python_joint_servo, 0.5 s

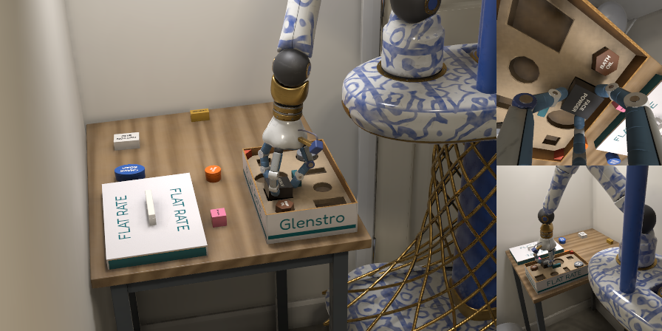R joints -24 38 13 116 -28 21 59, 427 246 75, 12 5 -99, 99 0 12, 50, tips 0 -28 145, 31 17 146, -30 17 147. Torso joints 594. Base. Camera 716 1692 959, -13 -86 -50, -98 18 -5
arm.servo_j([-0.424, 0.670, 0.220, 2.031, -0.486, 0.360, 1.034])
arm.gripper.move(0.050)
arm.move_thumb(0.000, -0.028, 0.145)
arm.move_index(0.031, 0.017, 0.146)
arm.move_middle(-0.030, 0.017, 0.147)
torso.move(0.594)
base.move(0.000, 0.000, 0.000)

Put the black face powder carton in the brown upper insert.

arm.servo_j([-0.378, 0.746, 0.282, 1.910, -0.438, 0.526, 0.964])
arm.gripper.move(0.034)
arm.move_thumb(0.000, -0.025, 0.145)
arm.move_index(0.022, 0.013, 0.144)
arm.move_middle(-0.022, 0.012, 0.144)
